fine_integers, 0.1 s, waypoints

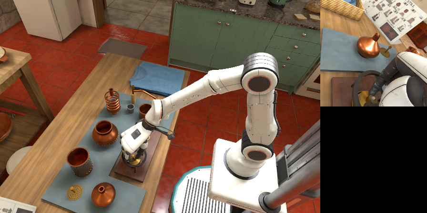R 558 116 67, 2 4 -100, 64 77 5, 5, tips 21 48 176, 23 84 178, 10 64 89, -14 60 80, -31 59 72. Base. Camera 376 557 998, 12 -65 -75, -96 -27 7
55809,11578,6658,10705,29448,743,471,2146,4823,17631,2253,8422,17769,960,6426,8868,-1408,6025,7950,-3106,5912,7245,0,0,0

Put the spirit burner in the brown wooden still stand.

55755,11771,6858,10682,29421,760,545,2145,4664,17631,2235,8502,17762,953,6424,8854,-1419,6015,7970,-3012,5865,7279,-37,41,3
